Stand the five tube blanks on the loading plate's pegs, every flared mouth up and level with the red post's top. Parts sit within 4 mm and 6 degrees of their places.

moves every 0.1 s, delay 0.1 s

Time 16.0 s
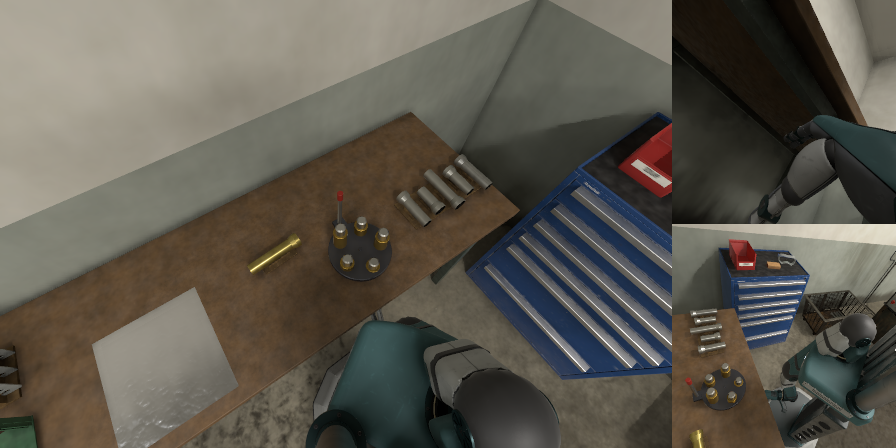C561 R530778315475554580496416555096t515488623i521606624m504606625e542689281

hold
B500500498
B500500491
B500500481
B500500471
B500500462
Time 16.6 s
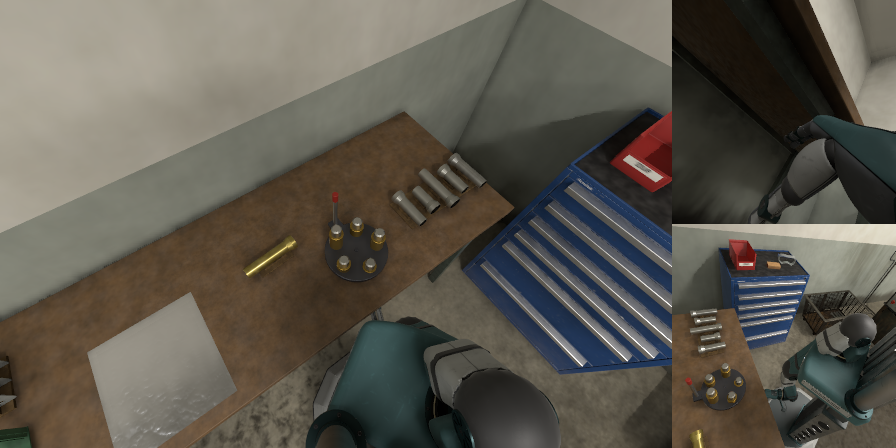C561 R530779315475554580495416555096t515488623i521606624m504606625e542689281

R501500500 B500500454
B500500446
B500500439
B500500433
R500500500500500500500 B500500427
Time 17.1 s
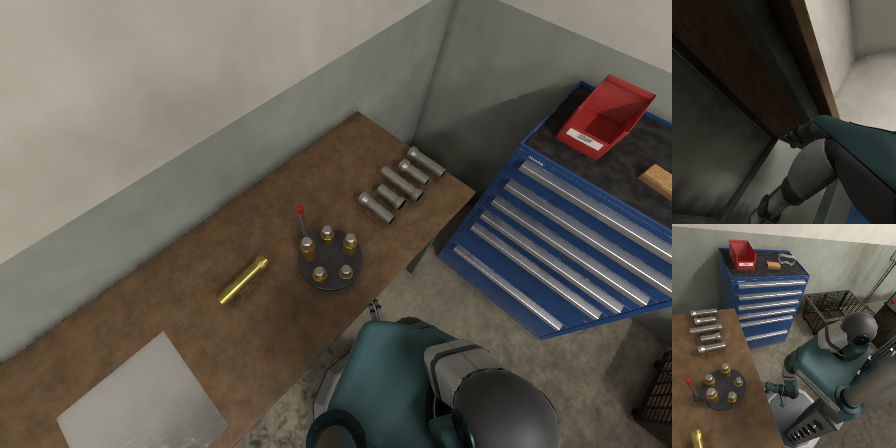C561 R530779315476554580496416555096t515488623i521606624m504606625e542689281

B500500422
R501500500 B500500419
B500500417
B500500416
B500500415
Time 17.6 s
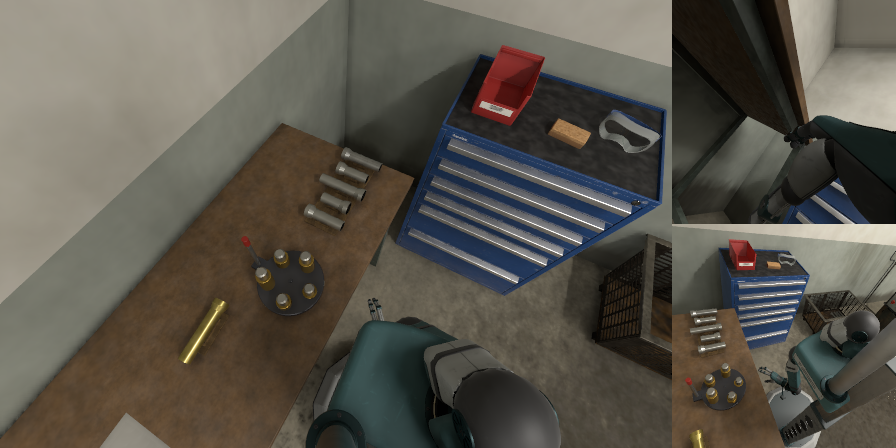C561 R530779315476554581496416555096t515488623i521606624m504606625e542689281

B500500416
B500500418
B500500421
B500500425
B500500430
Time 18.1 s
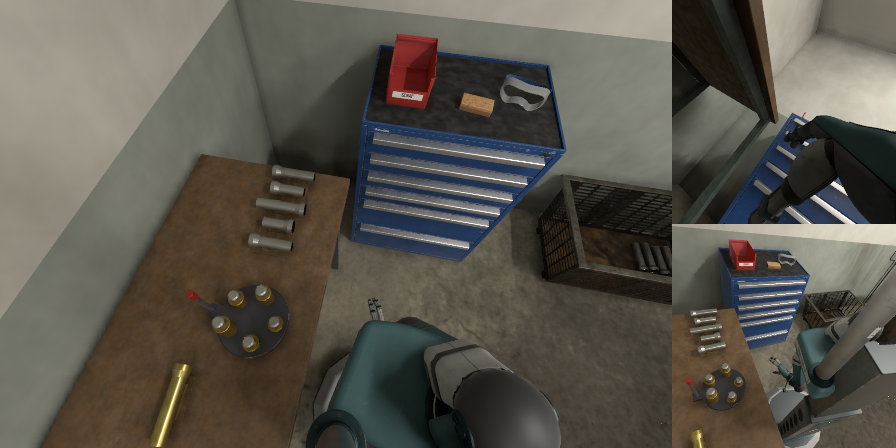C561 R530779315476554580496416555096t515488623i521606624m504606625e542689281

R500500500 B500500437
B500500443
B500500451
B500500459
B500500469
